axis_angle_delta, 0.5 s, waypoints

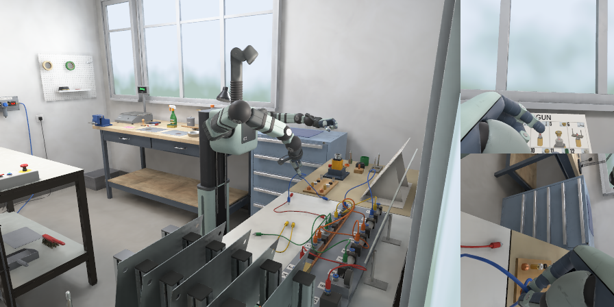R 433 -37 162, 33 24 -91, -62 78 -2, 0, tips 13 34 105, 14 42 105, 5 38 52, -8 36 47. L 448 383 316, 55 -73 -41, -82 -36 -45, 16, tips 13 -19 104, 13 -60 105, 5 -36 62, -8 -33 56. Base. Camera 983 -1405 632, -55 80 -25, 82 57 -1

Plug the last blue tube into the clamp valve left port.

right position: 2.5 -7.8 -9.0; rotation: -0.51 0.69 0.51 8.1; gripper: 0.1; thumb: 0.2 2.1 -0.8; index: 0.4 -1.9 -0.9; middle: 0.0 0.0 0.0; ring: 0.0 -0.1 0.0
left position: 0.0 0.0 0.0; rotation: 1.00 0.05 -0.01 0.1; gripper: 1.6; thumb: 0.0 0.0 0.0; index: 0.0 0.0 0.0; middle: 0.0 0.0 0.0; ring: 0.0 0.0 0.0
base: 0.0 0.0 0.0
